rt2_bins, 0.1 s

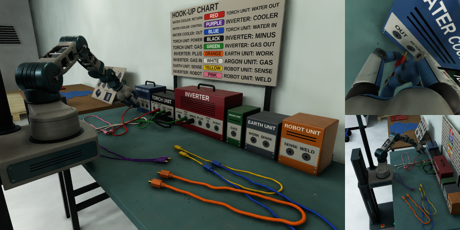R 633 427 60, 65 -5 -76, -7 -100 1, 12, tips 0 -17 157, -11 0 128, 0 14 156, 24 0 97. Base. Camera -110 -747 391, 64 72 -28, 74 -67 -2

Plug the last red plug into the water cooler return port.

0 128 128 128 128 128 128 255 128 130 128 128 128 128 128 128 128 128 128 128 128 128 128
